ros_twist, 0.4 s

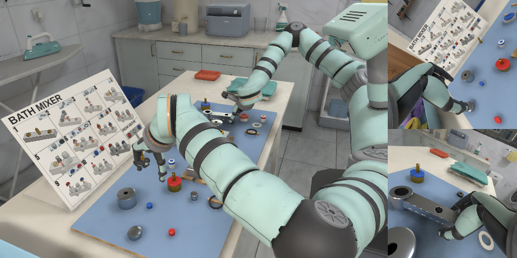R 545 -256 39, 41 0 -91, 0 -100 1, 29, tips 13 11 105, 13 68 106, 5 37 62. L 572 325 180, 0 0 -100, -98 21 0, 37, tips 13 -5 105, 12 -73 105, 5 -37 62. Base. Camera 265 759 587, 36 -79 -50, -92 -40 -3

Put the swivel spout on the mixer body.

right_twist: {linear: {x: 0.020, y: 0.002, z: 0.074}, angular: {x: 0.00, y: 0.52, z: 0.01}}
right_gripper: {position: 0.033}
right_thumb: {thumb_x: 0.001, thumb_y: 0.016, thumb_z: 0.001}
right_index: {index_x: 0.001, index_y: -0.010, index_z: 0.001}
right_middle: {middle_x: 0.000, middle_y: 0.000, middle_z: 0.000}
left_twist: {linear: {x: -0.002, y: 0.000, z: 0.001}, angular: {x: 0.00, y: 0.00, z: 0.00}}
left_gripper: {position: 0.038}
left_thumb: {thumb_x: 0.000, thumb_y: 0.000, thumb_z: 0.000}
left_index: {index_x: 0.000, index_y: 0.000, index_z: 0.000}
left_middle: {middle_x: 0.000, middle_y: 0.000, middle_z: 0.000}
cmd_vel: {linear: {x: 0.000, y: 0.000}, angular: {z: 0.000}}
